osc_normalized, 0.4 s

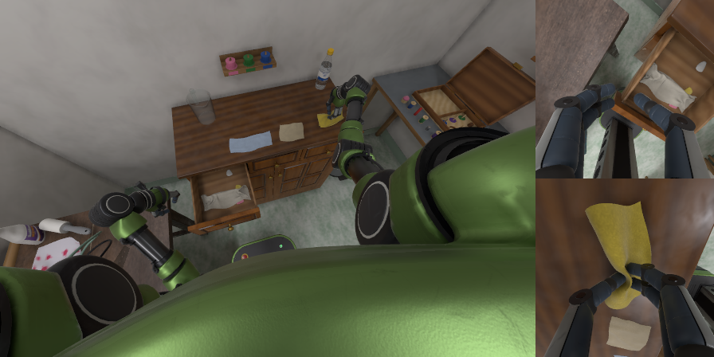R 685 -534 200, 4 0 -100, -99 -15 -4, 0, tips 0 -6 145, 12 11 146, -12 11 146. L 386 299 253, 15 9 -99, 50 -87 0, 25, tips 0 22 145, 12 -21 147, -12 -21 147. Base. Camera 92 -18 931, 40 -11 -91, -27 -96 0

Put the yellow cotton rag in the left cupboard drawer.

[-0.002, 0.003, 0.248, 0.001, -0.162, -0.001, 1.00, 0.000, 0.000, 0.000, 0.000, 0.000, 0.000, 0.000, 0.000, 0.000, -0.002, 0.000, 0.001, 0.000, 0.000, 0.000, 0.59, 0.000, 0.000, 0.000, 0.000, 0.000, 0.000, 0.000, 0.000, 0.000, 0.000, 0.000, 0.000]
